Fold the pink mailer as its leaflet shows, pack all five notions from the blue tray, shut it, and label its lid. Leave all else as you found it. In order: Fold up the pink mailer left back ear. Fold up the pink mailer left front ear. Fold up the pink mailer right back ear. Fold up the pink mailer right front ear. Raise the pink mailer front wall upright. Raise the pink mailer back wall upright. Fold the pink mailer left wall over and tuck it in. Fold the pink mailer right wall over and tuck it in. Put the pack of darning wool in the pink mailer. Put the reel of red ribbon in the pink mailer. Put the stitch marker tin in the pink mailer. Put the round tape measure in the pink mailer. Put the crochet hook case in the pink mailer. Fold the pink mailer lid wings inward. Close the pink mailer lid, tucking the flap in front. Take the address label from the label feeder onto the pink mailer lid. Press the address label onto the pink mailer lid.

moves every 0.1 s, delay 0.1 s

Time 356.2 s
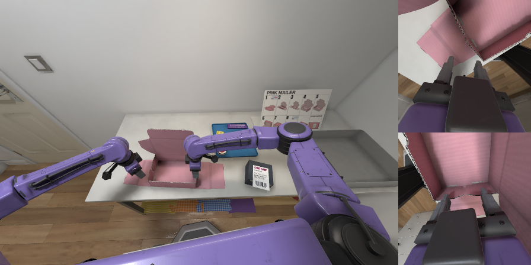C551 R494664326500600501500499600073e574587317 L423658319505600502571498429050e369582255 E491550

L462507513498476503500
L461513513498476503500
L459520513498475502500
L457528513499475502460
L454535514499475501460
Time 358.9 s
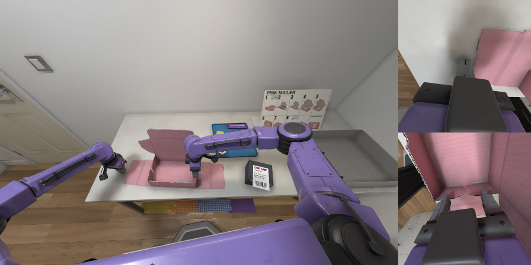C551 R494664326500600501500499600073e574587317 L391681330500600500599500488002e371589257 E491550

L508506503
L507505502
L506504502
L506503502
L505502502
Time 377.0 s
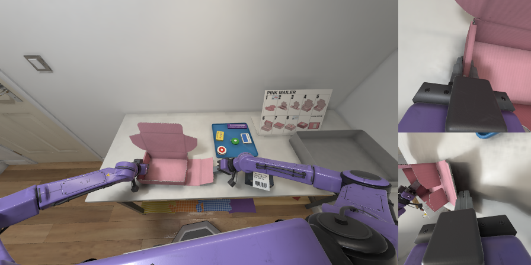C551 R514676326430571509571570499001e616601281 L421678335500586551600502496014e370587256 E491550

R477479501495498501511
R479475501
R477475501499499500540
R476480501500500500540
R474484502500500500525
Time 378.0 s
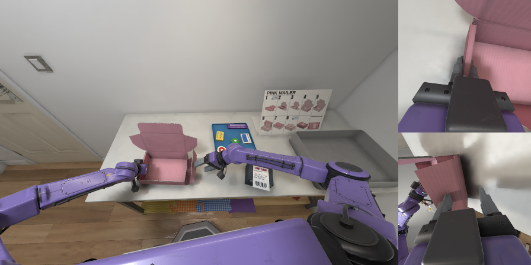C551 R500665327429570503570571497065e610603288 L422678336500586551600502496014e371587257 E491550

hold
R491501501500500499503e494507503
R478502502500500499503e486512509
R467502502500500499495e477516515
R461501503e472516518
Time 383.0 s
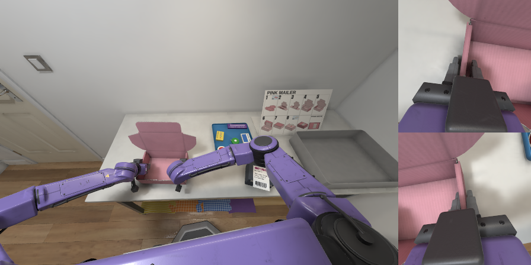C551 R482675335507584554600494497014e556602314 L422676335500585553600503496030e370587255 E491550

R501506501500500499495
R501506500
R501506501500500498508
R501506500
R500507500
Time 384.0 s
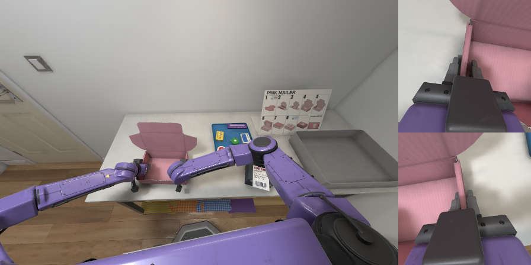C551 R482678335507584553600494496016e556603314 L422676336500585553600503496030e370587256 E491550

hold
hold
hold
R500503502503500498490 L500497502
R501497502 L500490502
R500496502 L500475503
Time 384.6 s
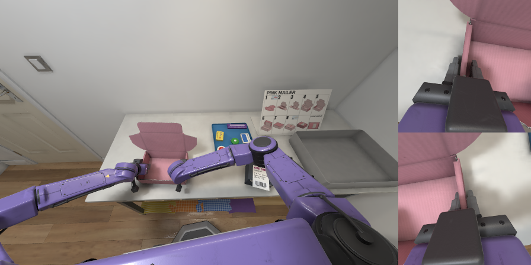C551 R482678335506585552600494497016e556603314 L422676336500585553600503496030e370587256 E491550

R503496501503499498494 L500459502
R512497496503497498500e511500500 L500446501e492482486
R523499491502494498494e523499500 L500443499499500500500e492482484
R532500487502491498500e533497499 L500457493493504501500
R534501485501489498500e536494499 L500475486487509502500
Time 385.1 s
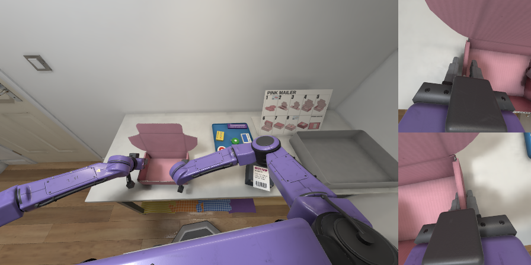C551 R485676334505584554600495499014e560602314 L422661336500585553600503496030e368581251 E491550

R526501489 L499489480481513503500
R515501494500495498516 L498495478479514504500
L497496477478514504500
R501497499 L498496477478514504500
R500477499501500498500 L498495477478515503500
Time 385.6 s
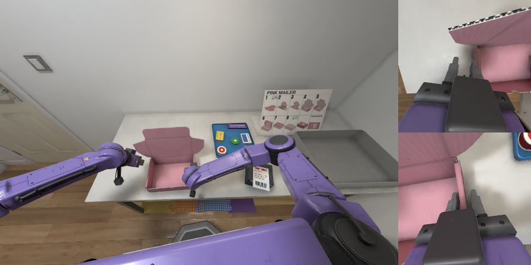C551 R493677330500584554599495509030e570600313 L421653329502594533598504480030e367576250 E491550

R501454499e506480506 L499494477478515503500
R504438503500498499500e513470507 L498493476478515503500
R510438507498495498500e521469504 L497494477479515503500
R521455515496489496500e534473498 L496493481482516501500
R533475523493484493540e546479491 L495493487487517497500
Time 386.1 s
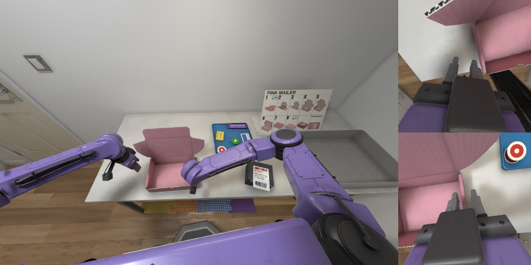C551 R494661330500584554599493511030e573593315 L421651320502600504592500460030e369573254 E491550

R542491528492480492540 L494493498495517492500
R545498530491478491540 L494493506502516487470
R545499530491477492528 L494494513507515484500
R544500530491477491500 L493494515510515482500
R545500530491477491500e535489480 L493494516511515482500
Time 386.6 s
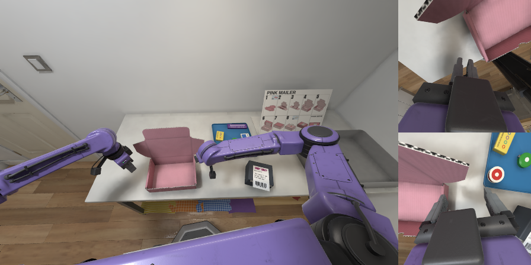C551 R509655340496589544592486537094e591585310 L418648319512599496579488440000e368573252 E491550

R545500529491477491500e530492481 L493494516511515482500
R546499530491477492500e526493482 L493493516511514482500
R546499530491477492500e520495485 L493493516511514481500
R546499530491477491500 L493492515511514481500
R546499531491477491500 L493492515511514481500
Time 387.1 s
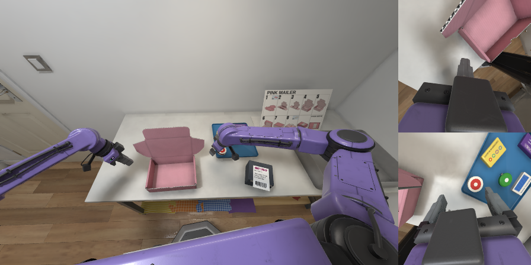C551 R527654353495595531574483565093e604581302 L416646325537593505561480424000e366576246 E491550

R548500530491477491500 L493492515511515482500
R549500530491477491500 L492492515511515482500
R549500529492477491500e502501498 L492491515511515482500
R548500530492477491500 L492490515511514481500e504512511
R547501530491477491500 L492490515511514481500
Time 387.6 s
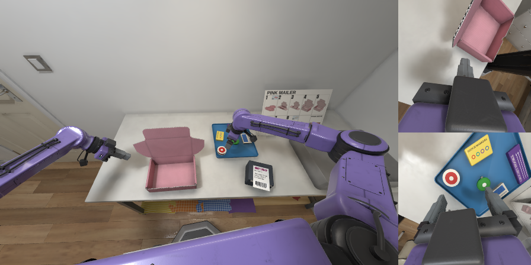C551 R546654365499598518547485587093e607579300 L413642331560579507538479410000e366578247 E491550

R547502531491477491500 L492491515510514481500
R548507531491477491500 L492491514510515481500
R547513531491477491500 L493492513510514482500
R548521531492477491500 L496494509508510487500
R544525528492479492500
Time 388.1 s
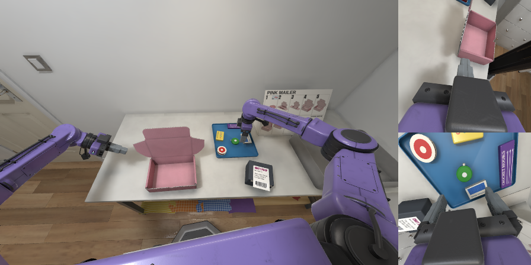C551 R565656377507600506516493599093e603580303 L410638337580560503514485402000e369583254 E491550

R532521520495484494500
R518512510
hold
hold
L500500500
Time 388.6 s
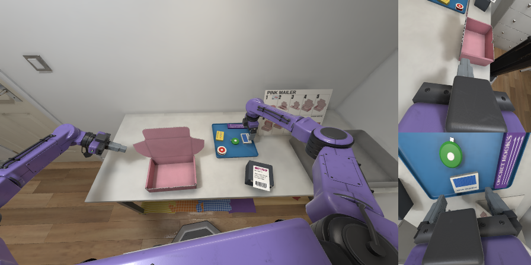C551 R577663385513599500495500600093e596584308 L410637338584555501509488401000e371584257 E491550

hold
hold
hold
R501500500 L500499498
hold
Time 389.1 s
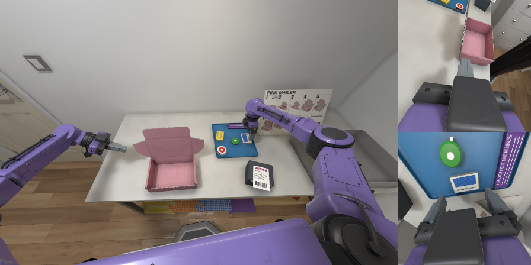C551 R577663385513599501495500600093e596584308 L410638338584555501509488401000e371584257 E491550

hold
hold
hold
R501519501e493512503
R501536502500501500500e486520505
R501548502e481525506
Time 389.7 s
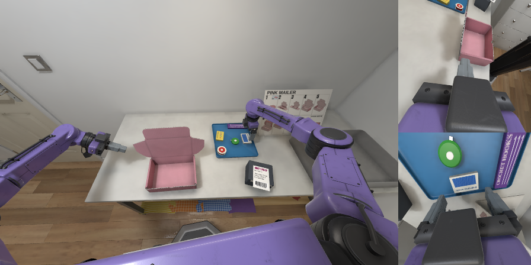C551 R577665385513599501495500600093e596584308 L410637338584555501509488401000e370584257 E491550

R501544502e482522505
R501530501
hold
hold
hold
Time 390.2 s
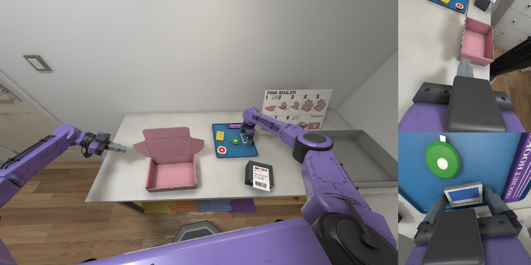C551 R578679385513599500496500600093e590592309 L410638338584555501509488401000e370584256 E491550

hold
R501500500500500500460
R500500500500500500460
R500500500500500500460
R500500500500500500490
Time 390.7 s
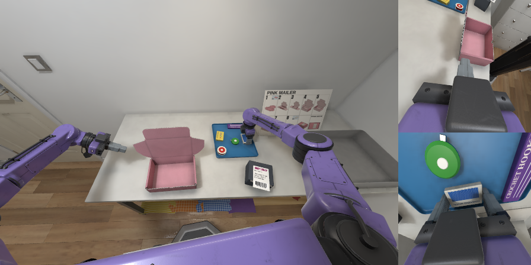C551 R578679385513599501496500600078e590592309 L410638338584555501509488401000e370584256 E491550

R500496500500500500490
R498478498500501500490
R495457495500503500500
R486445485500510500500e525472493
R477445474499516500500e526473489
R468454465499522500500
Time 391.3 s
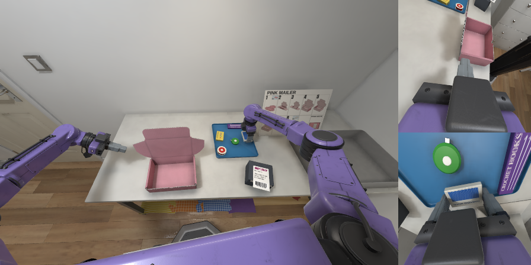C551 R576669384513599501499499600077e594587308 L410638338584555501509488401000e370584256 E491550

R463463462499524500500
R459474459499526500500
R457482458498526500500
R456490456498526500500e502492499
R456495456499526500500
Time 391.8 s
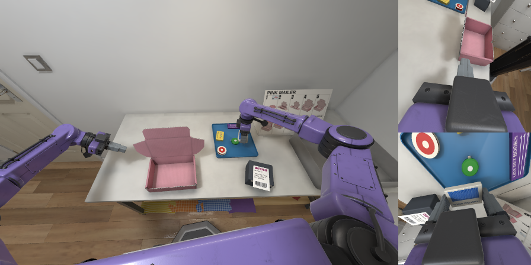C551 R562655370513599497531499595077e601578305 L410637338584555501509488401000e370584256 E491550

R454499455499526500500
R453500454499526500500
R453500453499526501500e492495506
R454499453499526501500e493497505
R455498453499526501500
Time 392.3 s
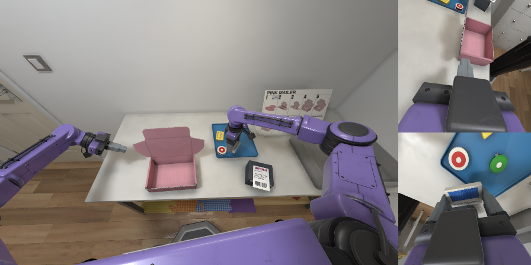C551 R544653352511599492562499578077e600575306 L410637338584555501509488401000e370584256 E491550

R455497454499526500500
R455498454499526500500
R453499454500526500500e480494512
R448500456500525500500e476498514 L500500500
R443500460500524500500
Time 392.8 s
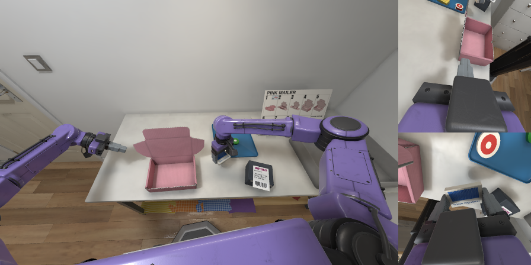C551 R526653333507599488586500551077e595573309 L410638338584555501509488401000e370584256 E491550

R438500468499520501500
R434501478500517501500e448500520
R430502488500513501500e441503518
R426502495500510501500e436504515
R424501499500509501500e431505511
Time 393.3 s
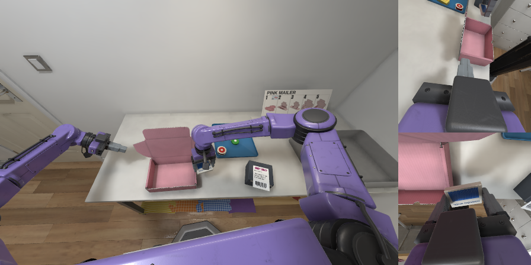C551 R502653321504599487597500526077e578573317 L410638338584555501509488401000e370584256 E491550

R423499501500508501500e429506505
R423499501500508501500e429507500
R424500501500508501500e430509494 Le500503499
R424501502501508501500e428512488
R427501501501507501500e433511482
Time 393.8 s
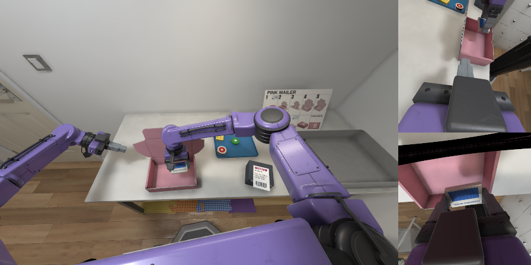C551 R472653321503599485599499514077e549574319 L410637338584555501509488401000e370584256 E491550

R447501501501505501500e451508484
R470500500e472505490
hold
hold
hold
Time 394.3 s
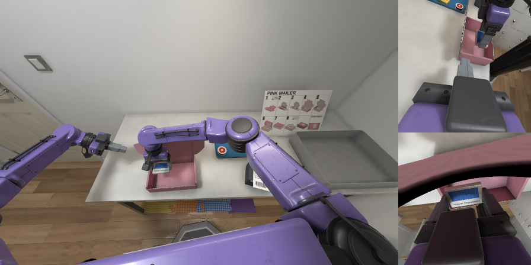C551 R453654321501599486600500508077e531578314 L410638338584555501509488401000e371585256 E491550

hold
R500518509
R500537516
R501555517e488534490
R502561511e489538488
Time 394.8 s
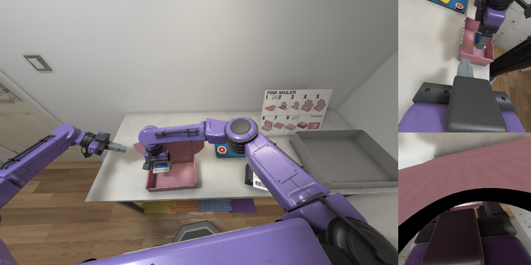C551 R452658323501599486600500508077e530580313 L410637338584555501509488401000e371585257 E491550

R502555504
R502543501
R501526500
R501513501501501500514
R500505501501501500511
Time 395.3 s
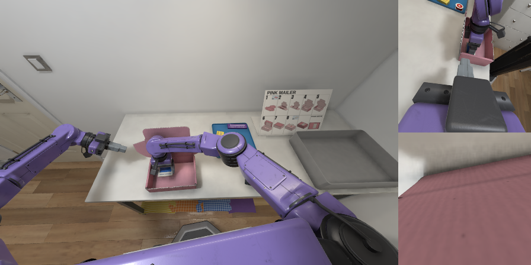C551 R453678326501599486600500508077e525593309 L410637338584555501509488401000e371585256 E491550

hold
R500500500500500500500
hold
hold
R500496500
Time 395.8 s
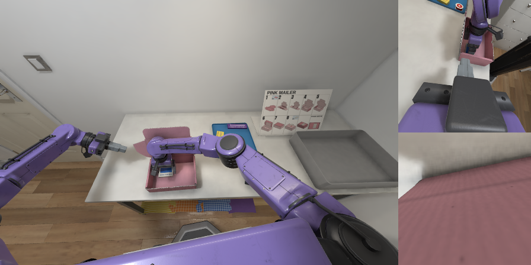C551 R453679326501599486600500507088e525593308 L410637338584555501509488401000e371585256 E491550

R499477500
R500455499e512475512
R504438499500499501500e521464517
R514436499e528462519
R534451498500496500500e544466520
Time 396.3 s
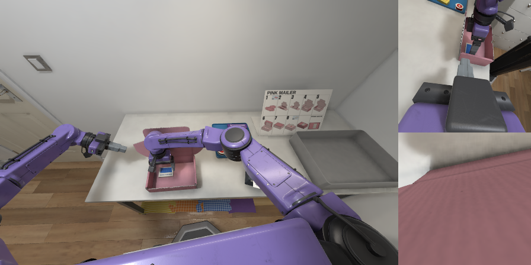C551 R453666326501599486600500507088e528587311 L410638338584555501509488401000e371585256 E491550

R554471496500494500500e559476520
R569487495500493500500e570483517
R575494495499492500500e572487512
R576495495499492500500e572487506
R576496493500492500500e572489500
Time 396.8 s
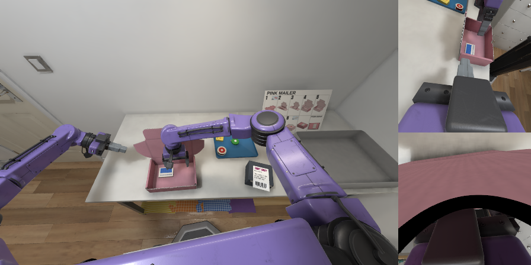C551 R475656324501599487599501515088e550577319 L410638338584555501509488401000e371585256 E491550

R576495493500492500500e573492494
R577494494500492500500e571492487
R576496497500489500500e569496482
R571497501500486500500e565499478
R558498509500481500500
